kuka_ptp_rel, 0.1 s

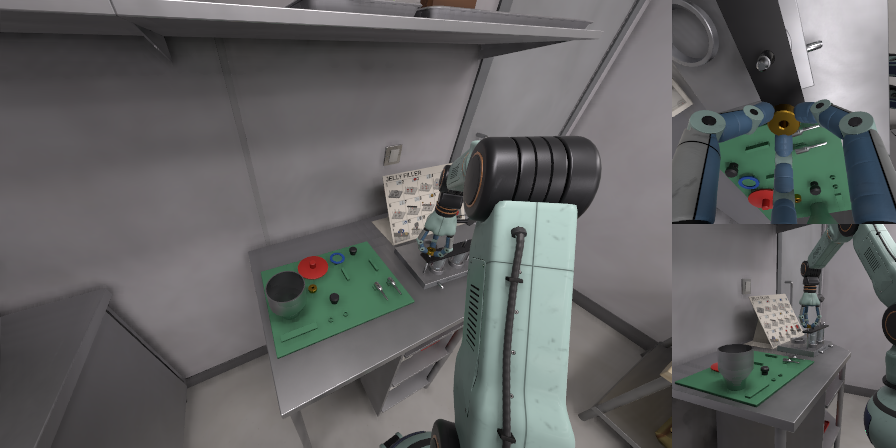R joints 46 26 90 6 59 -172, 366 -378 151, 0 0 -100, -54 84 0, 23, tips 0 -19 145, 16 10 145, -18 10 146. Torso joints 280. Base. Camera 48 167 665, 70 -39 -60, -49 -87 0

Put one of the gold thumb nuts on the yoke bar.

PTP_REL {A1 -0.01, A2 0.07, A3 0.00, A4 0.00, A5 -0.06, A6 0.00}
GRIP(8.0)
